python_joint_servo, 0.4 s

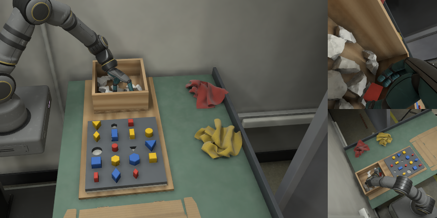R joints -35 35 3 107 119 -55 -77, 454 143 61, -10 -31 -94, 88 -46 6, 39, tips 13 13 105, 18 65 105, 3 65 105. Torso joints 504. Base. Camera 421 -851 897, 15 72 -67, 99 -16 5
arm.servo_j([-0.605, 0.607, 0.051, 1.872, 2.083, -0.957, -1.339])
arm.gripper.move(0.039)
arm.move_thumb(0.013, 0.013, 0.105)
arm.move_index(0.018, 0.065, 0.105)
arm.move_middle(0.003, 0.065, 0.105)
torso.move(0.504)
base.move(0.000, 0.000, 0.000)

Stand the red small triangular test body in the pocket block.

arm.servo_j([-0.611, 0.652, 0.045, 1.856, 2.067, -0.954, -1.309])
arm.move_thumb(0.013, 0.014, 0.105)
